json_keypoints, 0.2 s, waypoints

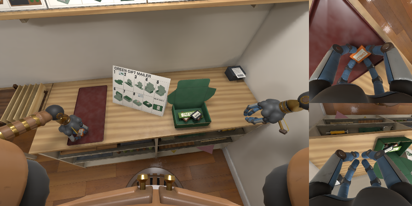R 485 -563 195, 22 28 -93, 56 75 36, 18, tips 0 -19 179, 18 0 178, 0 19 178, -19 0 179. L 429 528 23, 0 0 -100, -100 -10 0, 53, tips 0 35 179, 30 0 179, 0 -37 179, -29 0 179. Base. Head 1 57. Camera 102 0 923, 54 1 -84, 2 -100 0
{"right": {"points": [458.6, -596.7, 306.6, 474.0, -576.9, 187.7, 495.3, -548.2, 201.4], "thumb": [0.0, -19.2, 179.2], "index": [18.4, -0.1, 178.3], "middle": [0.1, 18.7, 178.4], "ring": [-18.9, 0.1, 179.1]}, "left": {"points": [429.2, 527.4, 142.7, 392.8, 524.4, 22.6, 465.5, 531.5, 22.7], "thumb": [0.0, 35.4, 179.2], "index": [29.6, 0.1, 179.0], "middle": [0.1, -37.3, 178.6], "ring": [-28.9, 0.0, 179.3]}, "base": [0.0, 0.0, 0.000], "head": [0.020, 0.999]}

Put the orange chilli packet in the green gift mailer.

{"right": {"points": [458.6, -596.3, 307.1, 473.9, -576.7, 188.1, 495.5, -547.7, 201.9], "index": [18.7, -0.1, 178.5], "middle": [0.1, 19.0, 178.6], "ring": [-19.2, -0.4, 179.1]}, "left": {"points": [429.0, 527.2, 143.3, 406.7, 525.3, 23.3, 451.6, 529.7, 23.3], "thumb": [0.0, 10.4, 167.2], "index": [-1.4, 0.1, 160.0], "middle": [0.1, -3.3, 161.6], "ring": [2.1, 0.0, 159.3]}, "base": [0.0, 0.2, 0.000]}
